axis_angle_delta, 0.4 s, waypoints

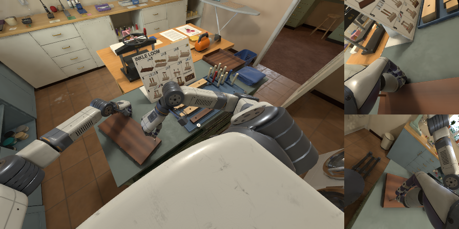R 339 -119 994, 0 0 -100, 12 99 0, 0, tips 15 39 125, 24 51 126, 6 51 126, -10 40 66, -21 39 59. L 607 -83 879, 0 0 -100, -59 80 0, 0, tips 14 -48 122, 22 -52 126, 5 -50 125, -12 -50 121, -27 -52 109. Base. Camera 107 -44 1490, 45 -34 -83, -61 -79 0

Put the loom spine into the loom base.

right position: -1.3 9.5 -3.1; rotation: -0.02 0.02 -1.00 11.9; thumb: 0.2 2.4 -1.1; index: -0.3 -1.1 -0.5; middle: -0.1 -1.1 -0.7; ring: 0.0 0.0 -0.3; little: 0.0 0.1 -0.3
left position: 0.0 0.2 -0.2; rotation: 0.24 0.45 0.86 0.2; gripper: 0.0; thumb: 0.4 -2.3 -1.2; index: -0.2 1.7 -0.8; middle: 0.0 0.8 -0.4; ring: 0.0 0.3 -0.1; little: 0.0 0.1 0.0
